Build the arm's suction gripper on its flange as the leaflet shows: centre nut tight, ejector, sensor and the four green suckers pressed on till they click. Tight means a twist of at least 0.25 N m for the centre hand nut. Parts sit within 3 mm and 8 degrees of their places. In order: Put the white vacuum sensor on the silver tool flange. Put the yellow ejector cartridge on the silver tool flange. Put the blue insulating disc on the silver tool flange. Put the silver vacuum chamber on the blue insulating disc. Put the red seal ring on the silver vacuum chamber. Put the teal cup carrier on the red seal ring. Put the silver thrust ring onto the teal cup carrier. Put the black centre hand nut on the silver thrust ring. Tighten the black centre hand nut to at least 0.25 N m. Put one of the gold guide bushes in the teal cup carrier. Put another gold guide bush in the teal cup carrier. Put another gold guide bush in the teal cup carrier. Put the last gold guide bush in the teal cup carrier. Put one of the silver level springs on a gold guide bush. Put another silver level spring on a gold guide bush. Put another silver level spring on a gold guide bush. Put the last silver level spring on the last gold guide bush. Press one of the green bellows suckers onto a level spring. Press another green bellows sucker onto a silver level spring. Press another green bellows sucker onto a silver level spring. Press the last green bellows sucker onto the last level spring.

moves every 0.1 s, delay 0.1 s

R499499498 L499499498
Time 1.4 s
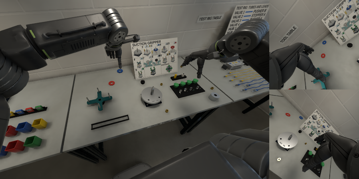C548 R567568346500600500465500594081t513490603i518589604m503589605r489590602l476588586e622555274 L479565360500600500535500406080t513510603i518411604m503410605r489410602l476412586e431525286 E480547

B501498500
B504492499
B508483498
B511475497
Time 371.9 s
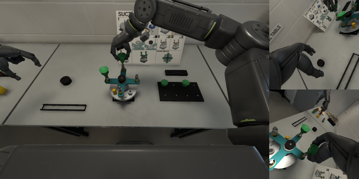C558 R486573341500600499400500500026t513518604i520555606m505558605r491536547l482535543e575539311 L401566315500600500458500409064t512499605i520422605m505422605r491466556l482467550e372554230 E500557

R501506499
R501507499
R502507499
R501506498
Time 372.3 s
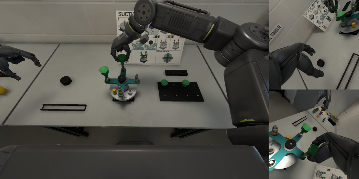C558 R486575341500600499400500500026t513518604i520555606m505558605r491536547l482535543e575540311 L401566315500600500458500409064t512499605i520422605m505422605r491466556l482467550e372554230 E500557

R501504498
R501503499
R501503499
R501503499
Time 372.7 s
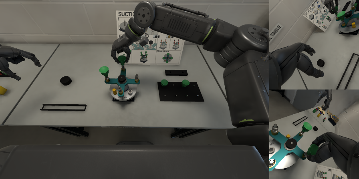C558 R486577341500600499400500500026t513518604i520555606m505558605r491536547l482535543e576541311 L401566315500600500458500409064t512499605i520422605m505422605r491466556l482467550e372554230 E500557

R501503499
R501503499
R501503499
R501503499t501512497i499494498m499494498
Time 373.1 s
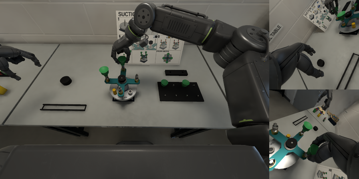C558 R486577341500600499400500500026t513518604i520555606m505558605r491536547l482535543e576541311 L401566315500600500458500409064t512499605i520422605m505422605r491466556l482467550e372554230 E500557

Rt501514497i499493498m499493498
Rt502515497
Ri499493498
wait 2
R502500499
R502499499
R502498499
R501497499
hold
Rt501510498i499494499m500494498
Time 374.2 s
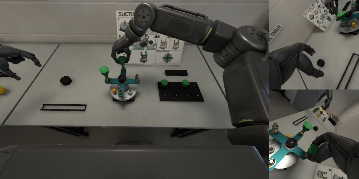C558 R486577341500600499400500500026t513519604i521555606m505558606r491536547l482535543e576541311 L401566315500600500458500409064t512499605i520422605m505422605r491466556l482467550e372554230 E500557

hold
Rt501512497i499493498m500493497
Rt501514497i499492498m500492497
Rt501515496
Rt500508499i499496499m500496499
Rt500499500i500501500m500500501
Rm500501500
Rt500498500i500502500m500502500
Rt500498500i500502500m500502499
Rt500497500i500503500m500503500
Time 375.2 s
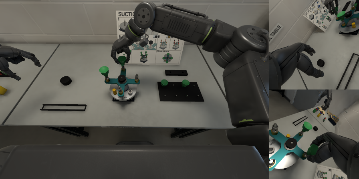C558 R486577341500600499400500500030t513516605i521558606m505561606r491536547l482535543e575541311 L401566315500600500458500409064t512499605i520422605m505422605r491466556l482467550e372554230 E500557

Rt500493500i500511500m500508500r500499503l500498502
Rt500491500i499513500m500510500l500499502
Rt500494500r500499506l501498505
Ri499504499m500503499r500499504l500500503
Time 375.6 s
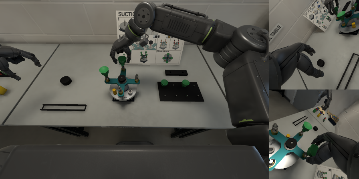C558 R486577341500600499400500500049t513508605i520570606m505570606r492535550l482534545e575541311 L401566315500600500458500409064t512499605i520422605m505422605r491466556l482467550e372554230 E500557

Rr500500503l500500502
Rr500500502l500500501
R502493498l500500501
R502482498r500500502l500500501
R513473498l500500501
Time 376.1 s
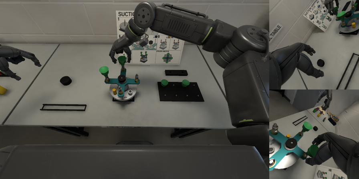C558 R486576341500600499400500500050t513508605i520570605m505570605r492534554l482533548e576540311 L401566315500600500458500409064t512499605i520422605m505422605r491466556l482467550e372554230 E500557

R530469497500501500500e521484491
R549474495500503500500r500499501l501500501
R563484494500504500500
R569496493500505500500
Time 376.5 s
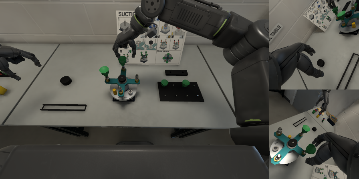C558 R496567340500600500400500502050t513508605i520570605m505570605r492534555l482533549e586537307 L401566315500600500458500409064t512499605i520422605m505422605r491466556l482467550e373554230 E500557

R572506493500506499500l500499501
R570515493500506499500e552512466
R569523493500506499500e549514463
R567529493499506500500e545515461
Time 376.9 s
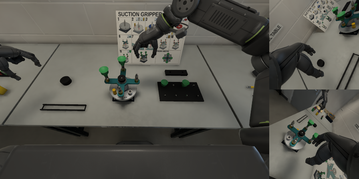C558 R517569339500600500400499508050t513508605i520570605m505570605r492533556l482533550e603541296 L401566315500600500458500409064t512499605i520422605m505422605r491466556l482467550e372554230 E500557

R565534493499506500500
R564536493499506500500
R563537493500506499500
R563537493500505499500
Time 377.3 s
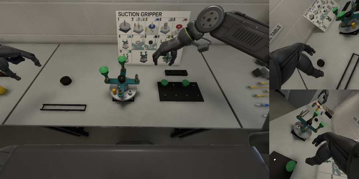C558 R538580337499600500401499515050t513508605i520570605m505570605r492533556l482532550e616546283 L401566315500600500458500409064t512499605i520422605m505422605r491466556l482467550e372554230 E500557

R562537493500505499500
R562537493500505499500
R561538494500505499500
R555536494500505499500
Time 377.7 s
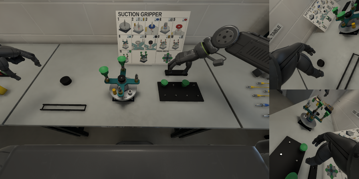C558 R558592335499600500402499521050t513508605i520570605m505570605r492533556l482532550e623551270 L401566315500600500458500409064t512499605i520422605m505422605r491466556l482467550e372554230 E500557

R545532495
R531525496
R517517497500501500500
R507511498500501500500
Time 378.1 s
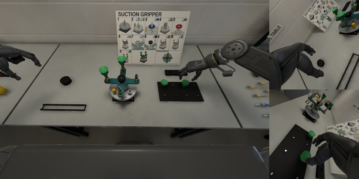C558 R572602334500600500403500525050t513508605i520570605m505570605r492533556l482532550e626552264 L401566315500600500458500409064t512499605i520422605m505422605r491466556l482467550e372554230 E500557

R502506499
R501503499
R500501499
hold
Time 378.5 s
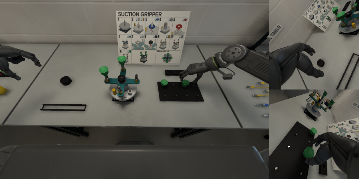C558 R573605334500600500403500525050t513508605i520570605m505570605r492533556l482532550e626553264 L401566315500600500458500409064t512499605i520422605m505422605r491466556l482467550e372554230 E500557

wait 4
R499500500
hold
hold
R500499499
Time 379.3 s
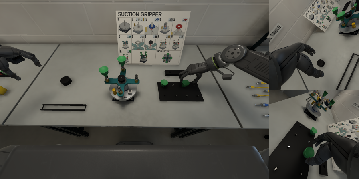C558 R573605334500600500403500525050t513508605i520570605m505570605r492533556l482532550e626553264 L401566315500600500458500409064t512499605i520422605m505422605r491466556l482467550e372554230 E500557

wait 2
R500509499e500498501
R500517499
R500522499
R501520499
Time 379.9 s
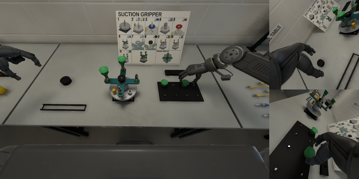C558 R573608334500600500403500525050t513508605i520570605m505570605r492533556l482532550e626553264 L401566315500600500458500409064t512499605i520422605m505422605r491466556l482467550e372554230 E500557

R501513499
R500507499
hold
hold
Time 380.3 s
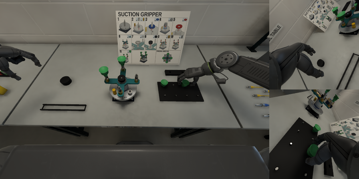C558 R573612334500600500403500525050t513508605i520570605m505570605r492533556l482532550e625554265 L401566315500600500458500409064t512499605i520422605m505422605r491466556l482467550e372554230 E500557

hold
hold
Rt500505500i500494500m500495500
hold
hold
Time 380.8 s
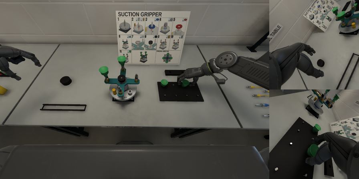C558 R573613334500600500403500525043t513511605i520566605m505567605r492533556l482532550e625554265 L401566315500600500458500409064t512499605i520422605m505422605r491466556l482467550e372554230 E500557

Rt500504500i500495500m500495500
Rt500504500i500496500
Rt500504500i500496500m500496500
Rt500504500i500496500m500496500
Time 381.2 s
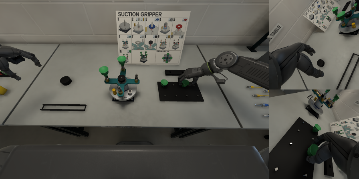C558 R573613334500600500403500525034t513515605i520561605m505562605r492533556l482532550e625554265 L401566315500600500458500409064t512499605i520422605m505422605r491466556l482467550e372554230 E500557

Rt500505500i500496500m500496500
Rt500505500i500496500m500496500
Rt500501500i500496500m501500500
Ri500496500
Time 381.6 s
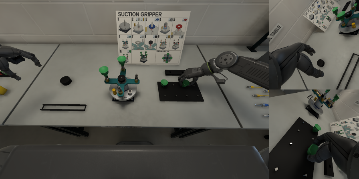C558 R573613334500600500403500525028t513518605i520557605m505560605r492533556l482532550e625554265 L401566315500600500458500409064t512499605i520422605m505422605r491466556l482467550e372554230 E500557

Rt500506499i500499500m500498499r500500499
R501497499t501513497i499497499m500495498r500500498l501501498
R501493499t501514497m500494499r500500497
R498486499i499495499
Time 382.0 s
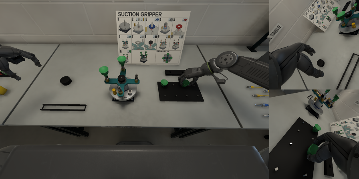C558 R573612334500600500403500525026t513520604i520557605m506560605r492534554l482533549e625554265 L401566315500600500458500409064t512499605i520422605m505422605r491466556l482467550e372554230 E500557

R493478498r500500497l500500498
R482470496m499493498
R466463494i499494498r500500498l500500498
R452461492r500500498l500500498
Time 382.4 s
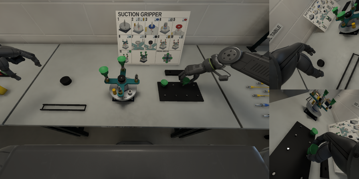C558 R568604334500600500403500525026t513520604i520557605m505559605r492533551l482533547e625552265 L401566315500600500458500409064t512499605i520422605m505422605r491466556l482467550e372554230 E500557

R443463490t500513497r500500498
R438465490t500515496i500493498m500492497r500500498l500501498
R436466490500500500500r500501498e485488533
R435466489l500501498
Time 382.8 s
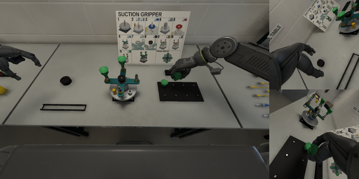C558 R549592331500600500403500525025t513520604i520557605m505559605r492534549l482534544e622550273 L401566315500600500458500409064t512499605i520422605m505422605r491466556l482467550e372554230 E500557

R435466489
R435467488
R436467489r500501499l500501499
R436467489
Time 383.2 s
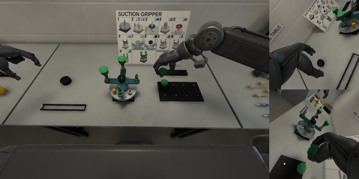C558 R528581328501600500403501525025t513520604i520556605m505559605r492534548l482535543e614545286 L401566315500600500458500409064t512499605i520422605m505422605r491466556l482467550e372554230 E500557

R436468489e459478540
R441472489e460479535
R450480491r499501499e464482528
R464489493
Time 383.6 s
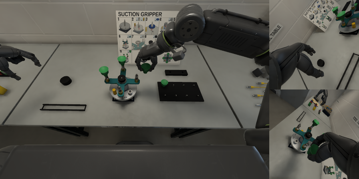C558 R508572325501600500403501525025t513520604i520556605m505559605r492535547l481536543e601538298 L401566315500600500458500409064t512499605i520422605m505422605r491466556l482467550e372554230 E500557

R480498495
R492502497
R499504498
hold
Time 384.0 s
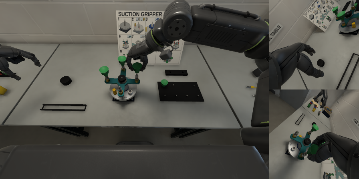C558 R503572324500600500403500525025t513520604i520556605m505559605r491536547l481536542e597537300 L401566315500600500458500409064t512499605i520422605m505422605r491466556l482467550e372554230 E500557

hold
hold
hold
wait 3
R502500499
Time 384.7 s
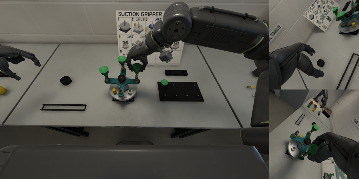C558 R503572324500600500403500525025t513520604i520556605m505559605r491536547l481536542e597537300 L401566315500600500458500409064t512499605i520422605m505422605r491466556l482467550e372554230 E500557

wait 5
R501500498
R501502498
R501504498
R501506498
R501506498
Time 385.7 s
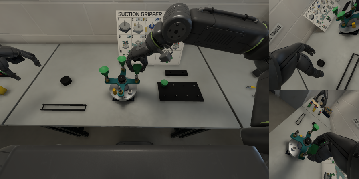C558 R503573323500600500403500525025t513520604i520556605m505559605r491536547l481536542e597538300 L401566315500600500458500409064t512499605i520422605m505422605r491466556l482467550e372554230 E500557

R501506499
R501506499
R501506499
R501505499
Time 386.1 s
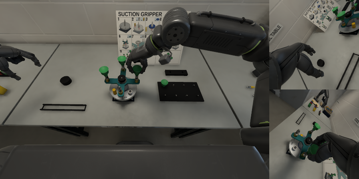C558 R503575323500600500403500525025t513520604i520556605m505559605r491536547l481536542e598539300 L401566315500600500458500409064t512499605i520422605m505422605r491466556l482467550e372554230 E500557

R501503499
R501503499
R501503499
R501503499
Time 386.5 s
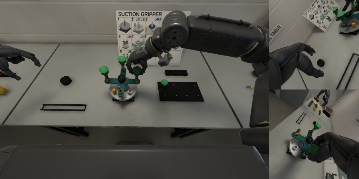C558 R503577323500600500403500525025t513520604i520556605m505559605r491536547l481536542e598540301 L401566315500600500458500409064t512499605i520422605m505422605r491466556l482467550e372554230 E500557

R501503499
R501503499
hold
hold
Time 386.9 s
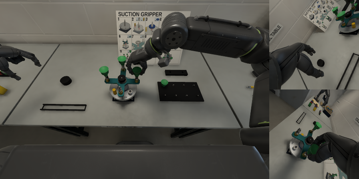C558 R503577323500600500403500525025t513520604i520556605m505559605r491536547l481536542e598540301 L401566315500600500458500409064t512499605i520422605m505422605r491466556l482467550e372554230 E500557

hold
R502501499
R502499499
R502498499t501514497i498493498m501491497
R501497499
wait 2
R502498499t501511498i499494499m499494498
Rt500504499i500498499m500498499
Rt500499500i500501500m500501500
Rt500498500i500501500
Rt500498500i500501500m500501500
R501499499t500498500i500502500m500502500
